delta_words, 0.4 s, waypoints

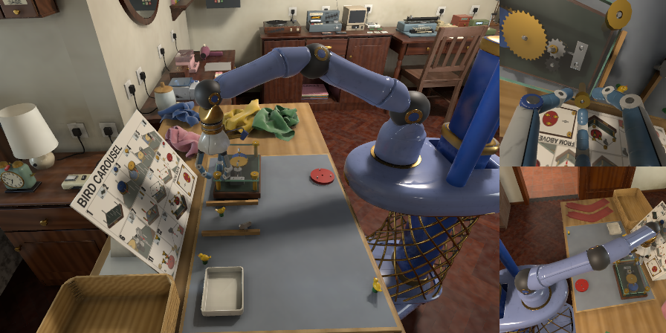R -114 549 732, 0 100 0, -22 0 -98, 34, tips 0 -25 146, 22 12 146, -21 12 146. Base. Camera 648, -2 58 81, 100 3 0

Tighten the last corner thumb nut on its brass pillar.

R right 0 ccw 49 open 1t500499500i501500500m499500500 B500500500
